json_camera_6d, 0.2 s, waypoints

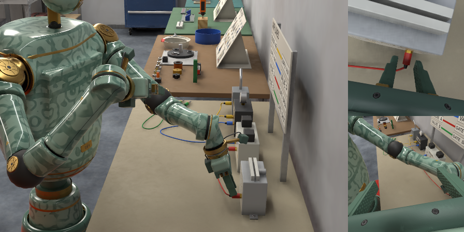R -90 -62 1393, 27 4 96, 96 -4 -27, 110. L 172 214 1567, 38 87 32, -5 37 -93, 31. Base. Camera 851, 0 -93 -37
{"right": {"position": [-0.090, -0.062, 1.393], "rotation": [-0.022, -0.998, 0.053, 0.962, -0.035, -0.270], "gripper": 0.110}, "left": {"position": [0.172, 0.214, 1.567], "rotation": [0.925, -0.332, -0.184, -0.054, 0.366, -0.929], "gripper": 0.031}, "base": [0.000, 0.000, 0.000]}

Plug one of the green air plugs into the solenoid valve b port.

{"right": {"position": [-0.091, -0.062, 1.393], "rotation": [-0.022, -0.998, 0.053, 0.962, -0.036, -0.270], "gripper": 0.110}, "left": {"position": [0.150, 0.178, 1.569], "rotation": [0.925, -0.333, -0.184, -0.052, 0.368, -0.928], "gripper": 0.031}, "base": [0.000, 0.000, 0.000]}
